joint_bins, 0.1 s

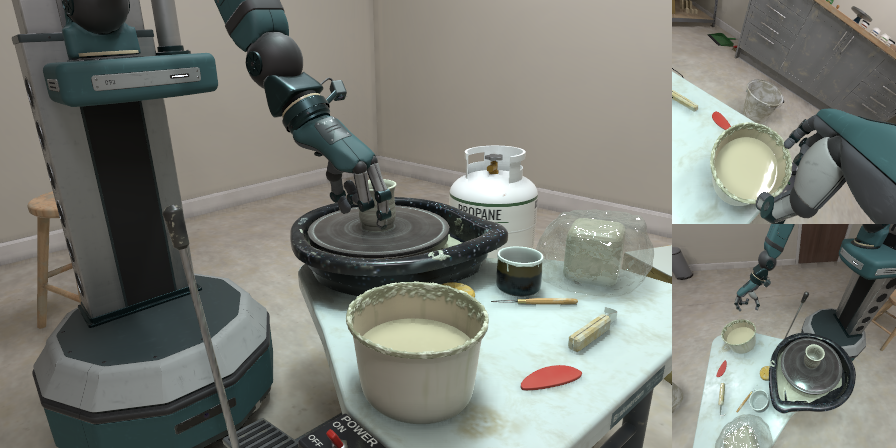R joints -10 54 96 -8 18, 675 137 169, 1 19 -98, 100 -7 0, 45, tips 15 6 121, 15 88 122, 6 44 74. Torso joints 480. Camera 1176 -269 389, -76 55 -34, 60 80 -6

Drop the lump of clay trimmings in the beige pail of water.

128 127 129 128 128 121 128 128 128 128 128 128 128 128 128 128
